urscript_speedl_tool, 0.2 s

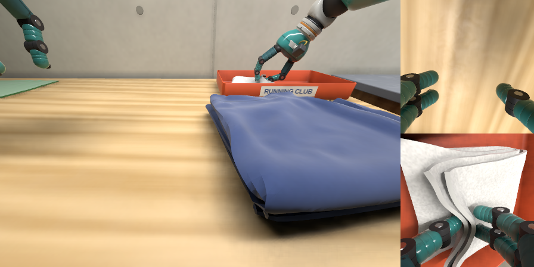R 209 111 530, -51 83 24, -84 -54 9, 12, tips 0 -15 145, 12 15 146, -12 13 147. L -244 21 218, 8 100 -5, -10 6 99, 62, tips 0 40 146, 12 -39 147, -12 -39 147. Base. Head 0 32. Camera 154, 0 53 85, 100 0 0

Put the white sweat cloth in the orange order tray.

speedl(in_tool([-0.003, -0.005, 0.000, 0.00, 0.00, 0.00]), a=5) # right
rq_move(249) # right
set_thumb([0.000, 0.014, 0.000]) # right
set_index([0.000, -0.012, 0.000]) # right
set_middle([0.000, -0.016, 0.000]) # right
speedl(in_tool([0.000, 0.000, 0.000, 0.00, 0.00, 0.00]), a=5) # left
rq_move(130) # left
set_thumb([0.000, 0.000, 0.000]) # left
set_index([0.000, 0.000, 0.000]) # left
set_middle([0.000, 0.000, 0.000]) # left
set_base([0.000, 0.000, 0.00])
set_head([0.00, 0.00])
